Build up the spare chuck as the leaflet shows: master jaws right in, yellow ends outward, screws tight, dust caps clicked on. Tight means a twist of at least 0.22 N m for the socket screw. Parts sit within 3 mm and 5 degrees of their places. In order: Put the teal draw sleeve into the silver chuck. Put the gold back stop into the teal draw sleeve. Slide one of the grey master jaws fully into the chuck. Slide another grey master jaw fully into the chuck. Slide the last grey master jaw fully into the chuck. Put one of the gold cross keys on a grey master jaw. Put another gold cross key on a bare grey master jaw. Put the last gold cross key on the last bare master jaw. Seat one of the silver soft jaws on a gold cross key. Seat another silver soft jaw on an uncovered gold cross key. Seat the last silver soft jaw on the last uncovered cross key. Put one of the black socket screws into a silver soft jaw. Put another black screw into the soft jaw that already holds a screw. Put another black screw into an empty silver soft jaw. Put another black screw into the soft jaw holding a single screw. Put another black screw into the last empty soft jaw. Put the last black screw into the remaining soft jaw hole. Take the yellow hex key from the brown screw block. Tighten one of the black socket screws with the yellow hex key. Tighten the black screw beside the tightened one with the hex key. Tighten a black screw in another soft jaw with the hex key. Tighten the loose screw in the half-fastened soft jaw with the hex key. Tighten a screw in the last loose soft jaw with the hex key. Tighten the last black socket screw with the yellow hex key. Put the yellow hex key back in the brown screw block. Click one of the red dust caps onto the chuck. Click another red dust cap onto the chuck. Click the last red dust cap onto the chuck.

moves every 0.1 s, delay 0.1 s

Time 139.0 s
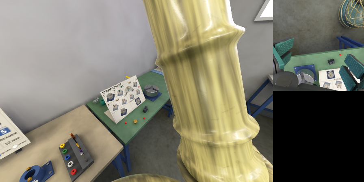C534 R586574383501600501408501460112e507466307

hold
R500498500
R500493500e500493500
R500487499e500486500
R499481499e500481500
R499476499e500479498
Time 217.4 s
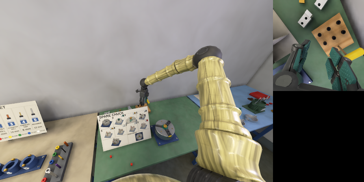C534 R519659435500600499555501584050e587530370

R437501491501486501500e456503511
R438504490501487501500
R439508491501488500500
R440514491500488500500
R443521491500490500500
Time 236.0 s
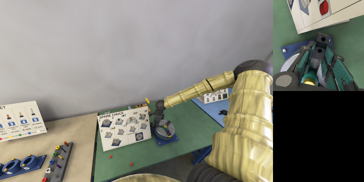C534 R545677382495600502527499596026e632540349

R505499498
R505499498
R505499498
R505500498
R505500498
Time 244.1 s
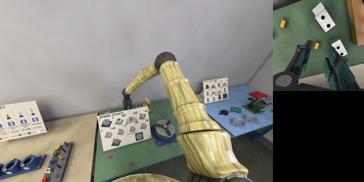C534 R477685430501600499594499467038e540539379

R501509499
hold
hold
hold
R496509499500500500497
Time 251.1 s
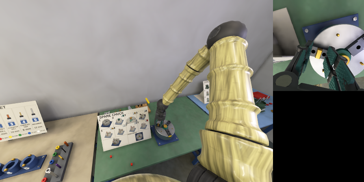C534 R551675380500600500597500474037e590507356

R500489500500499500500
R499479502500497500500
R498468512500492500500
R497463526500486500500
R496469544500481500500
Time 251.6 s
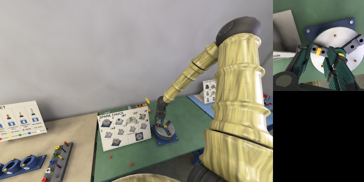C534 R551669382500600500597500477036e598503351

R495480557500477500500
R493490564500473500500
R491496565500470500500e504533520
R484499562500469500500e492531525
R474500558501467500500e481529528
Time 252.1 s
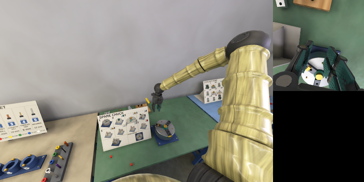C534 R548656408501600499598500519036e610516352

R461500549501465501500e472525528
R449500539501464501500e465522528
R441500527502462501500
R436501517502461501500
R434501509501461501500
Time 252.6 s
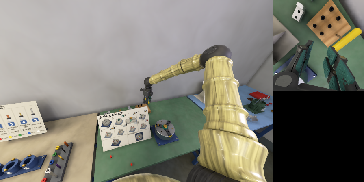C534 R526656436501600499562500579036e595529367

R433500504501461501500
R433501500501461501500
R434501496501461501500e456511514
R433501495501461501500
R433500494501461501500
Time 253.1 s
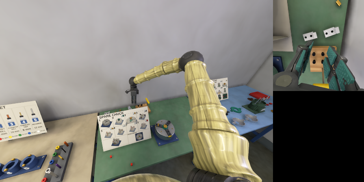C534 R491657438501600500493500600036e572537376

R434501494500463500500
R435501494500464501500
R435502494500465501500
R437504495501467501500e452517503
R446514497501470501500
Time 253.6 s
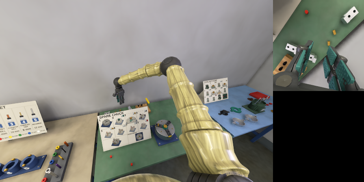C534 R455657436501600500431501572036e548546381

R460528501500472501500
R481545507500474501500
R497556512501477501500
R504554512501482501500
R503545509501487501500
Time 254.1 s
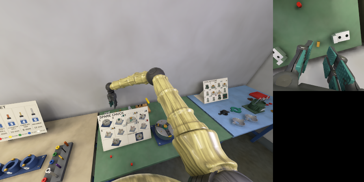C534 R438674438501600499404501529036e531564383

R501533505501493500500
R501522501
R502511500
hold
hold
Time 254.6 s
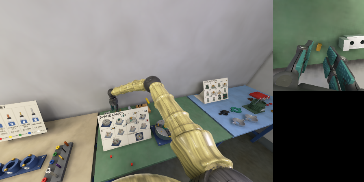C534 R439690440501600500401501516036e528576383

hold
hold
hold
hold
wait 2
R499509498
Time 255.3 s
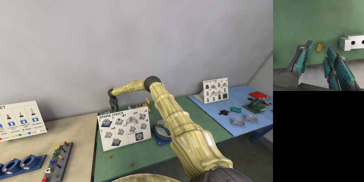C534 R439690441500600500401500517036e528576383

R498518497500501500500e494508499
R499522497
R499519499500501500500
R499512499
hold
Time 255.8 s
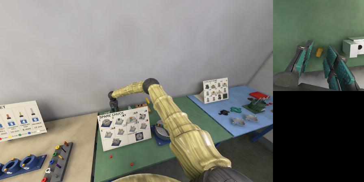C534 R439697440501600500402501518036e526581383

hold
hold
R500499500500500500464
hold
hold
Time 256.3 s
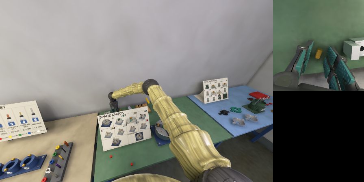C534 R438699440500600500402500518033e525581383

R500500499
hold
R500499500
R500497500
R500489500500501500500
R501478499500502500500
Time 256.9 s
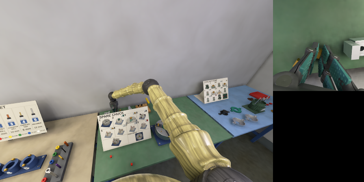C534 R438699440500600500402500518011e525581383

R504462498500506500500
R508449498500511500500
R518442497500515500500e526455501
R528442494499517500500e534452499
R539448492499520500500e543452496
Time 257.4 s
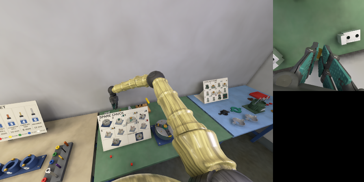C534 R443678439500600501406500533011e534564384

R548456490499522500500
R556467488499523499500
R561475488498525499500
R564483487498526499500
R565489486499527499500
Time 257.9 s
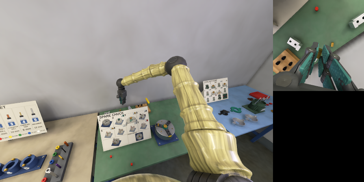C534 R469657433499600501427499568011e561542380

R566494486499528499500
R566497486499528500500
R566499485499528500500e552487479
R566500484499529499500
R565500483499529499500
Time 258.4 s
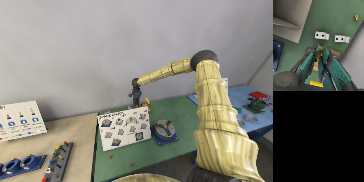C534 R504653426499600501469499595011e591533370

R565500481499528499500
R564500479499527499500
R563500477499527499500
R562500474499526499500
R559500471499524499500
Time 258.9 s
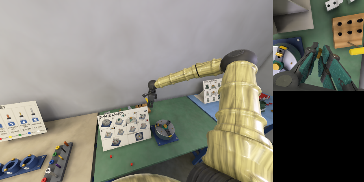C534 R535653417499600501515499599011e620531354

R550500470499520498500
R540500471499517498500
R534501471499515498500
R530506471500513499500
R528511471500511499500e527513471
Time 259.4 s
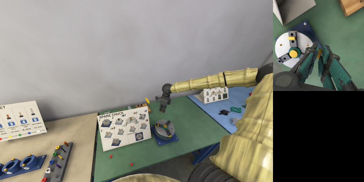C534 R564654400499600501554499584011e646538333

R527515472499511499500e513494479
R521524478499510499500e502487491
R514532484499509499500e490484506
R507531490499506499500e488490512
R502522496500503500500
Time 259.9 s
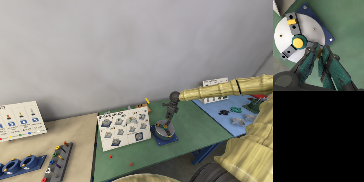C534 R576665388500600501569500572011e651538325

R500512498
R501503499
R501500500
hold
hold
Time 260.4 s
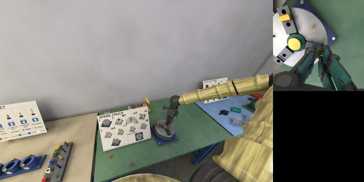C534 R577671387500600501571500570011e650538328

hold
hold
R498499499
hold
hold
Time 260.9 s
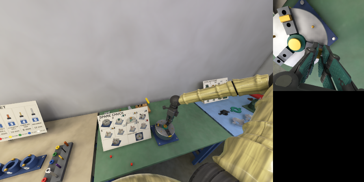C534 R577671387500600501571500570011e650538328

hold
hold
R500501499
R500503499
R500504499
